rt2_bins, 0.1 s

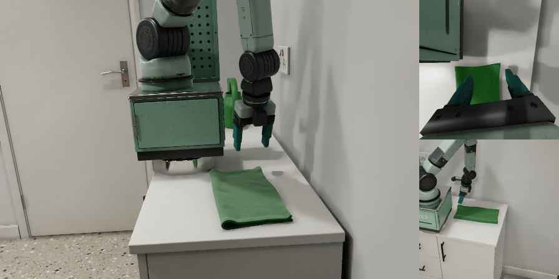R 131 196 897, -30 -7 -95, -23 97 0, 70. Camera 1075 78 1174, -96 1 -27, 2 100 -5

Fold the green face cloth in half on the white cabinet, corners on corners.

0 136 124 138 128 128 128 0
